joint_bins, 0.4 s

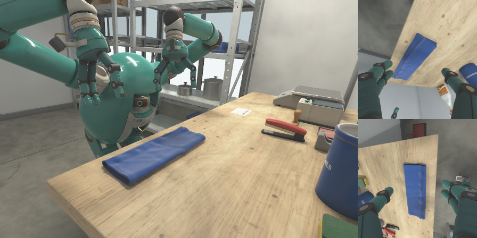R joints 84 123 -26 113 -64 90 29, 423 -408 1074, 34 0 -94, -94 0 -34, 100, tips 0 -59 146, 12 58 147, -12 58 147. L joints 149 34 -73 93 -79 81 122, 438 -148 1074, 32 -28 -90, 87 46 17, 102, tips 0 60 146, 12 -59 148, -12 -59 147. Torso joints 355. Camera 830 -675 1191, -54 77 -34, 80 59 7

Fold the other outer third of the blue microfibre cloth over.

127 124 133 124 128 134 129 255 128 122 128 128 134 128 128 134 128 128 128 129 125 131 130 126 255 128 135 127 128 122 127 128 122 127 128
